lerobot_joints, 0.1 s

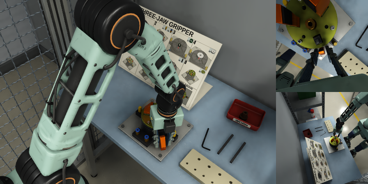R joints 7 27 1 126 -1 26 -60, 409 -45 46, 0 0 -100, 81 -59 0, 32. Torso joints 405. Base. Camera -28 -317 867, 50 45 -74, 67 -74 1
{"j1.pos": 7.5, "j2.pos": 27.2, "j3.pos": 0.7, "j4.pos": 126.3, "j5.pos": -0.5, "j6.pos": 26.4, "j7.pos": -60.0, "grip.pos": 23, "t1.pos": 404.6, "forward.pos": 0.0, "left.pos": 0.0, "turn_left.pos": 0.0}

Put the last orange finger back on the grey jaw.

{"j1.pos": 7.4, "j2.pos": 27.5, "j3.pos": 0.7, "j4.pos": 126.4, "j5.pos": -0.6, "j6.pos": 26.1, "j7.pos": -59.9, "grip.pos": 23, "t1.pos": 404.6, "forward.pos": 0.1, "left.pos": 0.0, "turn_left.pos": 0.0}
